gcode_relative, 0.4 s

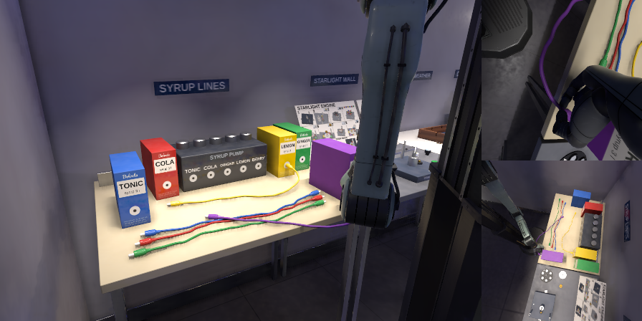R -2 -429 889, -52 -49 -70, 77 10 -63, 0, tips 22 43 129, 26 66 130, 8 55 75, -14 52 67. Base. Camera 193 595 1364, 24 -91 -33, -97 -25 -1

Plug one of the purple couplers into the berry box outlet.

G91 G1 X-1.5 Y-8.8 Z5.5 A2.1 B1.2 C15.1 S0.0
